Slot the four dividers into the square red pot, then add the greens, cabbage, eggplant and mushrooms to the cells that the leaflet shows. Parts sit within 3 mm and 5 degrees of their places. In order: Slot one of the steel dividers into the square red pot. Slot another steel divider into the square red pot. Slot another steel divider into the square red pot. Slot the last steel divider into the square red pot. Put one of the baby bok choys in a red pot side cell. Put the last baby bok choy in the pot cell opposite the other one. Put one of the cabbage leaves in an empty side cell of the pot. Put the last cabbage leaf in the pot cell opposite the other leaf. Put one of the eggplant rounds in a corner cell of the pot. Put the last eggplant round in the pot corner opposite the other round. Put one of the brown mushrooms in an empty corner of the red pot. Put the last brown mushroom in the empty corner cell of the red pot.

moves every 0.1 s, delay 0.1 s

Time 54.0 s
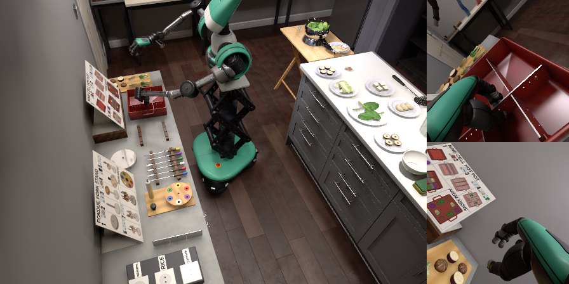C548 R362802735436575482442437448030t515524625i524569625m506570625r490540566l478539560e474749794 L388849651498600503508504400008t517464625i524440625m509442625r490458557l478459552e467783608

Lt499505500i500497501m498495501l500501503
L500498500m498499501r500503504l501502504
L500489500r500502504
L501478499l501501503
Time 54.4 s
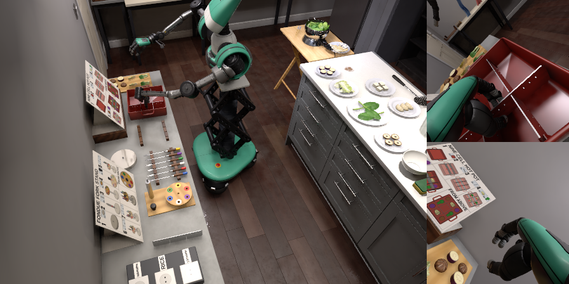C548 R362802735436575482442437448030t515524625i524569625m506570625r490540566l478539560e474749794 L388849651498600503508503400021t515471624i524435626m507435626r490460562l478461557e467783608

L502465495r500500502
L504458489t500501500i499499500m500499500r500500502l500500502e504493473
L509463476502499500500e509495466
L513473463503498500500
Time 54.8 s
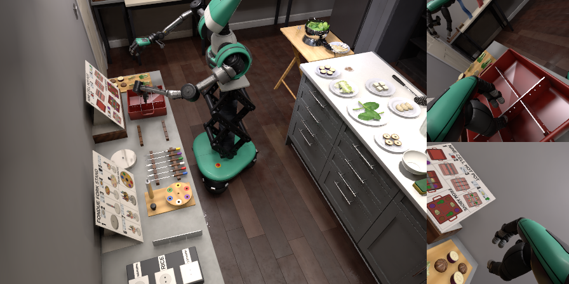C548 R362802735436575482442437448030t515524625i524569625m506570625r490540566l478539560e474749794 L389833647497600503508504400022t515472625i524435626m507435626r490460565l479461559e468782599

L516480454504497500500r500500501
L517483451504497499500t500501500i500499500m500499500
L517484450504498499500
L517483450504498500500t500502500i500498500m500499500
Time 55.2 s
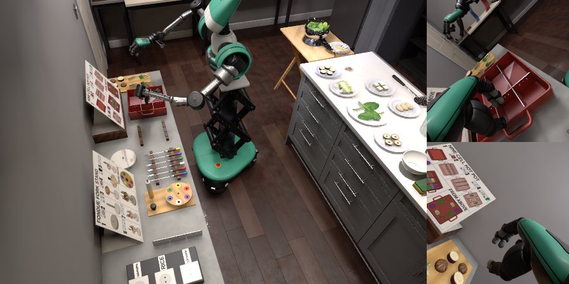C548 R362802735436575482442437448030t515524625i524569625m506570625r490540566l478539560e474749794 L396824628497600509512509401023t515472625i523434626m507434626r490460566l479461560e477783583

L518484450503498500500t500501500
L518484449503498499500t500501500m500499500e521493473
L518484449504498499500t500501500e520491476
L517484449504497500500i500499500m500498500
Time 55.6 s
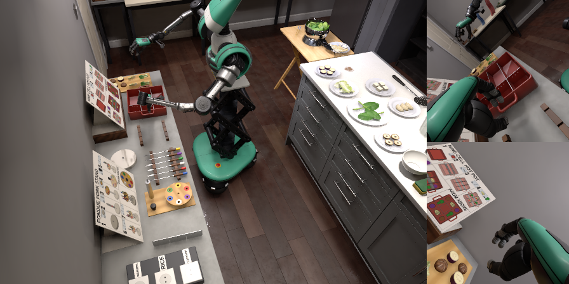C548 R362802735436575482442437448030t515524625i524569625m506570625r490540566l478539560e474749794 L404817606496599513515514402026t515474625i523432626m507433626r490460566l479461560e487782571

L516484450503497500500t500501500
L516485450503498499500t500502500
L516484450504498500500
L517483450504497500500i500499500m500499500
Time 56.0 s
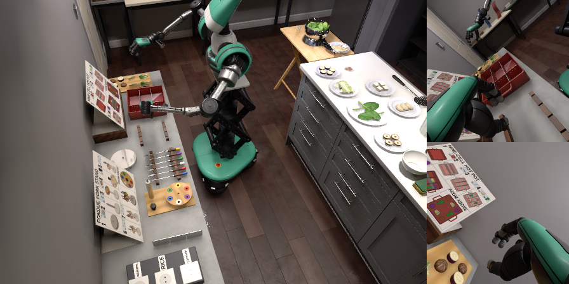C548 R362802735436575482442437448030t515524625i524569625m506570625r490540566l478539560e474748794 L411810584495598519519519404029t515475625i523432626m507431626r490460566l479461560e494778563

L518483450503497500500
L516485454503498500500
L510491472
L504497491
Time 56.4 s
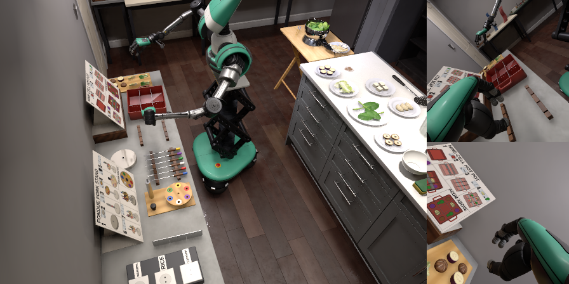C548 R362802735436575482442437448030t515524625i524569625m506570625r490540566l478539560e474748794 L418804564493597524523525406030t515476625i523431626m507430626r490460566l479461560e499773558

hold
hold
hold
hold
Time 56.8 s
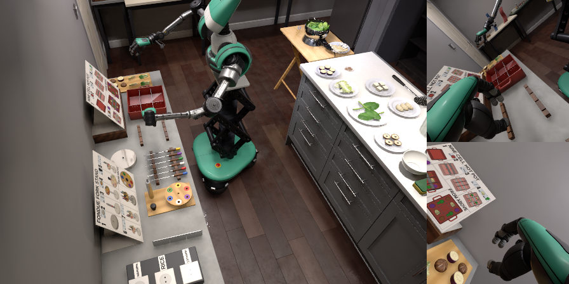C548 R362802735436575482442437448030t515524625i524569625m506570625r490540566l478539560e474748794 L418803563494597524522524406030t515476625i523431626m507430626r490460566l479461560e499773558

B500501500
B500505500
B501510500
B501516500
B501522500
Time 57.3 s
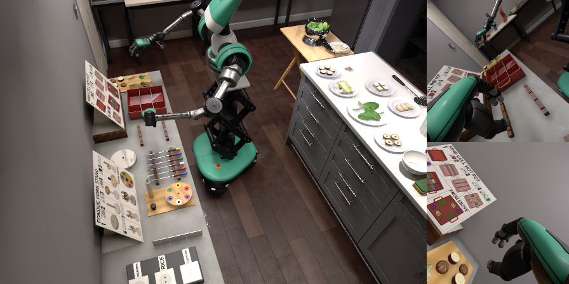C548 R363802733436575482442437448030t515524625i524569625m506570625r490540566l478539560e475748792 L418803561494597523522524406030t515476625i523431626m507430626r490460566l479461560e499773556

B501527500
B501532500
B502537500
B502542500
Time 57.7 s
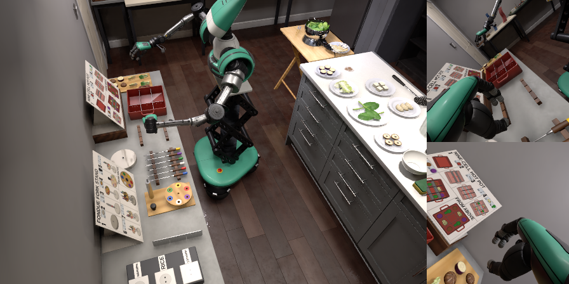C548 R366802720436575482442437448030t515524625i524569625m506570625r490540566l478539560e477748781 L421803548494597523522524406030t515476625i523431626m507430626r490460566l479461560e502773544

B502546501
B502550501
B503553500
B503556500
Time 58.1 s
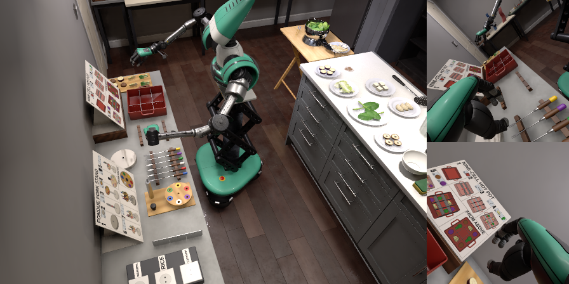C548 R370802699436575482442437448030t515524625i524569625m506570625r490540566l478539560e482748761 L426803528494597524523524406030t515476625i523431626m507430626r490460566l479461560e506773525

B503559500
B503561500
B503562500
B502564501
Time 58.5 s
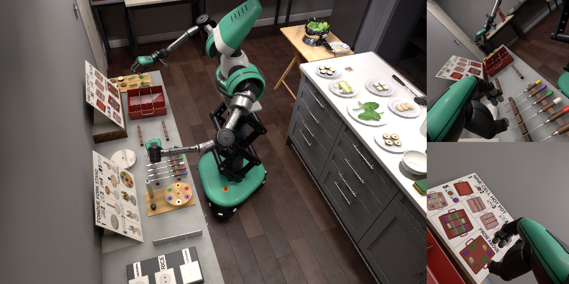C548 R376802674436575482442437448030t515524625i524569625m506570625r490540566l478539560e487748737 L432803502494597524523524406030t515476625i523431626m507430626r490460566l479461560e512773500

B503565501
B503565500
B503564500
B503564500
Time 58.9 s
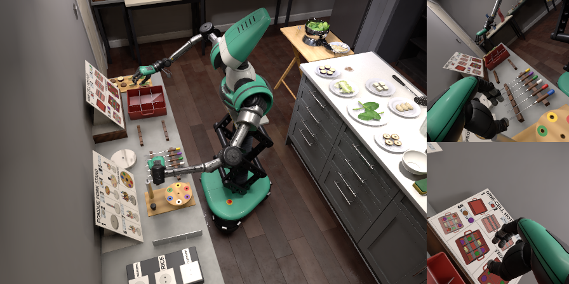C548 R383802646436575482442438448030t515524625i524569625m506570625r490540566l478539560e494748709 L439803474494597524523524406030t515476625i523431626m507430626r490460566l479461560e518773473

B503563500
B503561500
B503558501
B502555501
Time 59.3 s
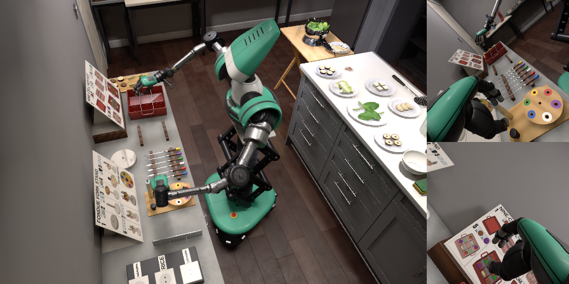C548 R389802619436575482442438448030t515524625i524569625m506570625r490540566l478539560e500748682 L445803448494597524523525406030t515476625i523431626m507430626r490460566l479461560e525773446

B502552500
B502549500
B502545500
B502541500
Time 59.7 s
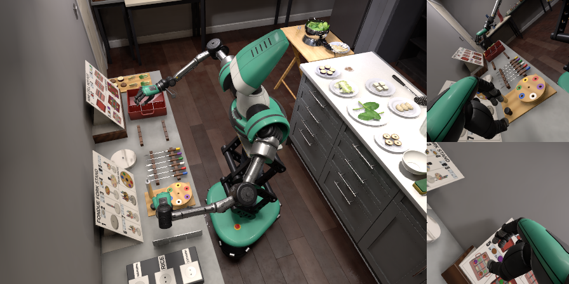C548 R394802597436575482442438448030t515524625i524569625m506570625r490540566l478539560e505748660 L450803426494597524523525406030t515476625i523431626m507430626r490460566l479461560e530773424

B502537500
B502532501
B501526501
B501520500
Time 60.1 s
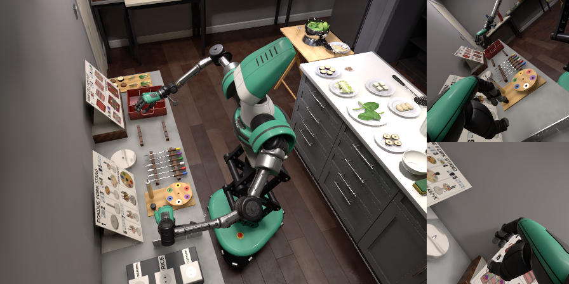C548 R397802582436575482442438448030t515524625i524569625m506570625r490540566l478539560e509748644 L454804411494597524523525406030t515476625i523431626m507430626r490460566l479461560e534773408

B501515500
B501510500
hold
hold
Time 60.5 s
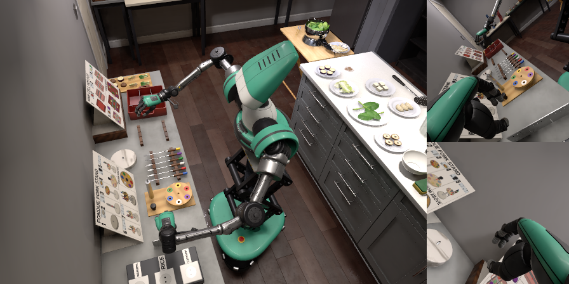C548 R399802577436575482442438448030t515524625i524569625m506570625r490540566l478539560e510748637 L455803405494597524523525406030t515476625i523431626m507430626r490460566l479461560e536773401

hold
hold
hold
hold
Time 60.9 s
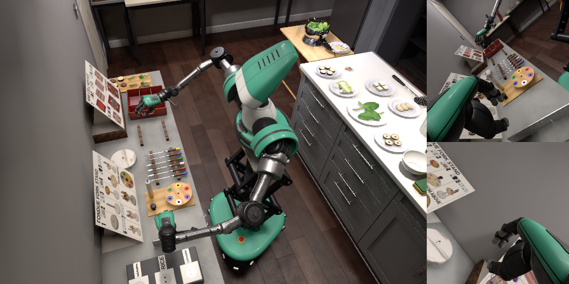C548 R398802577436575482442437448030t515524625i524569625m506570625r490540566l478539560e510748637 L455803406494597524523524406030t515476625i523431626m507430626r490460566l479461560e536773401

L500518500t500499500i500501500m499502500
L500536501t500497500i500503500m499503500
L500544501t500495499i500504499m500502499l500500499
L500543500t500497500m500503500
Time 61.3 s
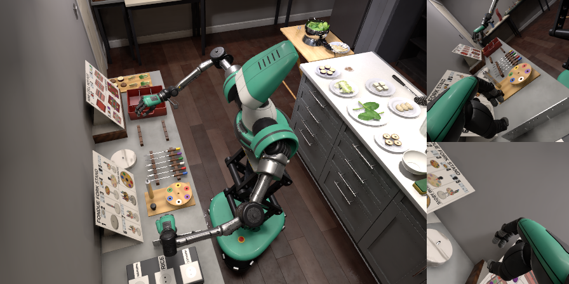C548 R398802577436575482442437448030t515524625i524569625m506570625r490540566l478539560e510748637 L455813406494597524523525406027t515474625i523432626m506432626r490460566l479461560e536775402

L500543500t500497499i500503499m500502499
L500539500t501493498i500504499m500504499r500499498l500500499
L500524500t500499500i500499500m500501500r500499500l500500501
L500508500t500496500i500501500m500502500r500500499l501500500
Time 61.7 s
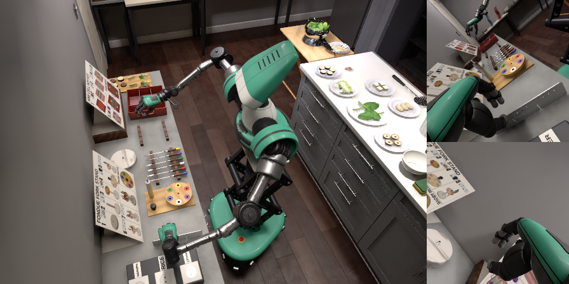C548 R398802577436575482442438448030t515524625i524569625m506570625r490540566l478539560e510748637 L455831406494597524523525406017t516468623i523437625m506436624r490460565l478461559e533780406

L500500500t499503502i500498501m500499501r500500501l501500501
Lt500499500i500501500m500501500
Lt500503500i500499500m500499500
Lt500502500
L502507504
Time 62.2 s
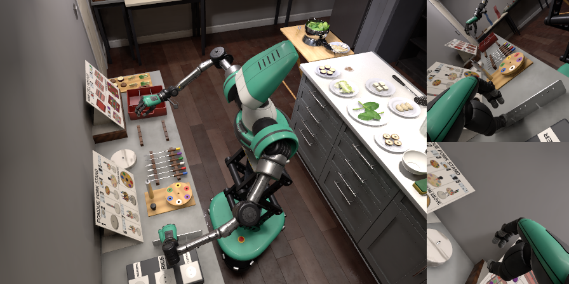C548 R398802577436575482442437448030t515524625i524569625m506570625r490540566l478539560e510748637 L455832406494597524523524406018t515469624i523436625m506436625r490459566l479461560e533781406

L506519513500500499500
L509528518
L509530518
L506528513e506509503
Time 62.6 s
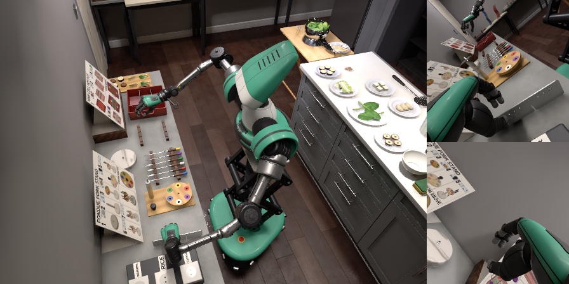C548 R398802577436575482442438448030t515524625i524569625m506570625r490540566l478539560e510749637 L457839410495597523523524406021t515471624i523435625m506435625r490459566l479461560e536785407

L503526507
L501519502
L500509500
hold
